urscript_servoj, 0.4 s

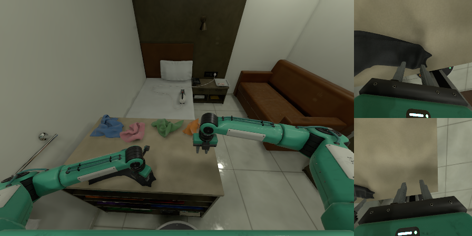R joints 72 39 -87 115 74 -89 78, 491 -134 960, 0 0 -100, -4 -100 0, 36. L joints 42 47 -73 123 53 -90 44, 402 183 848, -1 0 -100, -46 -89 0, 40. Torso joints 723. Base. Head 0 42. Camera 139 -1 1521, 74 0 -67, 0 -100 0
servoj([1.2573, 0.6844, -1.5110, 2.0087, 1.2897, -1.5455, 1.3604]) # right
rq_move(172) # right
servoj([0.7244, 0.8170, -1.2811, 2.1431, 0.9163, -1.5684, 0.7663]) # left
rq_move(161) # left
set_torso([0.723])
set_base([0.000, 0.000, 0.0000])
set_head([0.0014, 0.7340])

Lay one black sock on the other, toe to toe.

servoj([1.2591, 0.6948, -1.5086, 2.0089, 1.2939, -1.5474, 1.3512]) # right
servoj([0.6916, 0.7747, -1.3110, 2.0929, 0.8511, -1.5367, 0.7678]) # left
rq_move(154) # left
set_base([0.000, 0.000, 0.0001])
set_head([0.0032, 0.7338])
